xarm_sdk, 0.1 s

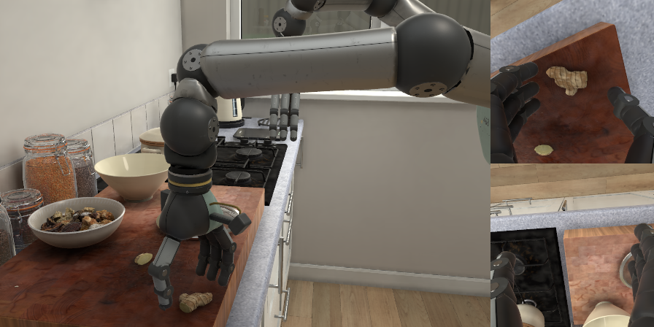R 574 -72 1137, 0 0 -100, 0 100 0, 126, tips 0 -75 145, 23 74 147, 0 74 147, -23 74 147. L 669 429 1008, 2 1 -100, 47 88 2, 77, tips 0 50 145, 23 -45 147, 0 -45 147, -23 -45 147. Camera 493 1002 1371, 16 -94 -29, -99 -16 0
right.set_servo_cartesian([574.1, -72.3, 1136.6, -179.9, 0.0, -180.0])
right.set_gripper_position(850)
right.move_thumb(0.0, -75.3, 145.1)
right.move_index(23.0, 73.6, 146.7)
right.move_middle(0.0, 73.6, 146.7)
right.move_ring(-23.0, 73.6, 146.7)
left.set_servo_cartesian([668.7, 429.4, 1008.4, 178.9, 0.9, 151.8])
left.set_gripper_position(518)
left.move_thumb(0.0, 49.6, 145.1)
left.move_index(23.0, -44.9, 146.8)
left.move_middle(0.0, -44.9, 146.8)
left.move_ring(-23.0, -44.9, 146.9)

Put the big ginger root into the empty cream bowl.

right.set_servo_cartesian([573.8, -72.0, 1136.6, -180.0, 0.0, -180.0])
left.set_servo_cartesian([669.3, 430.7, 996.1, 178.8, 1.0, 151.9])
left.set_gripper_position(472)
left.move_thumb(0.0, 47.9, 145.4)
left.move_index(23.0, -42.2, 146.9)
left.move_middle(0.0, -42.2, 146.9)
left.move_ring(-23.0, -42.2, 146.9)
